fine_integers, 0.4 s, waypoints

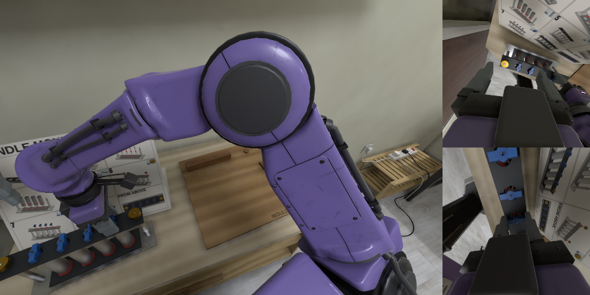R 435 63 991, -1 0 -100, 99 -15 -1, 37. L 511 236 1106, 0 0 -100, 0 -100 0, 94. Base. Head -34 43. Camera 119 -46 1426, 60 -41 -69, -56 -83 0
43483,6273,99060,-23793,-20454,58,3677,51102,23582,110578,-31415,-2,1,9400,0,0,0,-5949,7569

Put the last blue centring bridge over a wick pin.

43493,6266,98919,-23801,-20449,44,2678,51104,23583,110577,-31415,-2,0,9400,8,0,0,-5945,7569
